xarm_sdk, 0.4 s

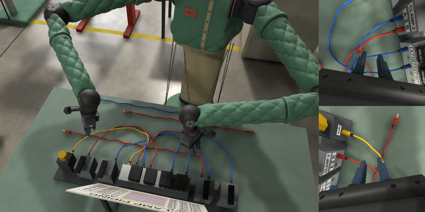R 839 -272 973, 18 -18 -97, -72 -69 -1, 27. L 726 214 973, 8 25 -97, 96 -29 0, 27. Base. Camera 1284 293 1991, -55 -25 -79, -41 91 0
right.set_servo_cartesian([839.3, -272.0, 973.3, -179.5, -14.8, -46.4])
right.set_gripper_position(207)
left.set_servo_cartesian([726.2, 213.8, 972.7, 179.9, -15.0, 73.0])
left.set_gripper_position(207)
base.move(0.0, 0.0, 0.0)

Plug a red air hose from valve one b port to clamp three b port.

right.set_servo_cartesian([836.2, -360.5, 958.3, -180.1, -14.8, -64.5])
left.set_servo_cartesian([703.1, 193.8, 954.5, 179.9, -15.1, 91.8])
base.move(0.1, 0.0, 0.0)
